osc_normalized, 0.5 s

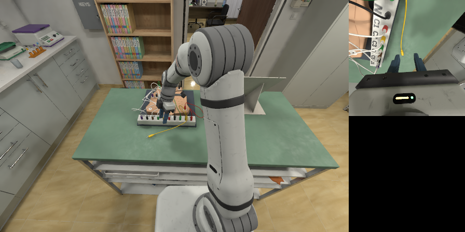R 484 211 134, -22 20 -95, -88 -46 11, 38. Base. Head 0 48. Camera 2 150 690, 67 0 -74, 0 -100 0

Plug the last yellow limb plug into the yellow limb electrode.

[-0.064, 0.179, -0.037, 0.428, 0.132, -0.309, 0.31, 0.000, 0.000, 0.000, 0.000, 0.000]
